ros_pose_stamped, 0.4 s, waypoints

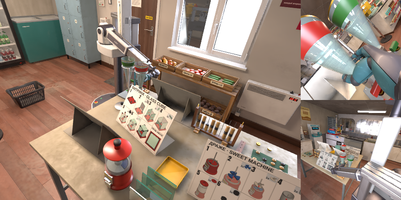R 101 705 177, 70 71 -2, 71 -70 2, 49, tips 16 15 123, 21 80 123, 4 76 123, -13 73 120, -28 72 107. Base. Camera 878 1736 845, -55 -63 -55, -78 62 7
pose: {position: {x: 0.1010, y: 0.7051, z: 0.1767}, orientation: {x: -0.655, y: -0.280, z: -0.650, w: 0.264}}
gripper: {position: 0.0485}
thumb: {thumb_x: 0.0164, thumb_y: 0.0146, thumb_z: 0.1226}
index: {index_x: 0.0210, index_y: 0.0797, index_z: 0.1229}
middle: {middle_x: 0.0038, middle_y: 0.0765, middle_z: 0.1231}
ring: {ring_x: -0.0126, ring_y: 0.0730, ring_z: 0.1196}
little: {little_x: -0.0275, little_y: 0.0717, little_z: 0.1074}
base: {forward: 0.0000, left: 0.0000, turn_left: 0.000}

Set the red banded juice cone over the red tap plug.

pose: {position: {x: 0.0991, y: 0.7040, z: 0.1760}, orientation: {x: -0.655, y: -0.280, z: -0.650, w: 0.264}}
gripper: {position: 0.0515}
thumb: {thumb_x: 0.0156, thumb_y: 0.0131, thumb_z: 0.1228}
index: {index_x: 0.0210, index_y: 0.0813, index_z: 0.1230}
middle: {middle_x: 0.0035, middle_y: 0.0783, middle_z: 0.1232}
ring: {ring_x: -0.0126, ring_y: 0.0752, ring_z: 0.1197}
little: {little_x: -0.0275, little_y: 0.0748, little_z: 0.1074}
base: {forward: 0.0003, left: -0.0002, turn_left: 0.000}
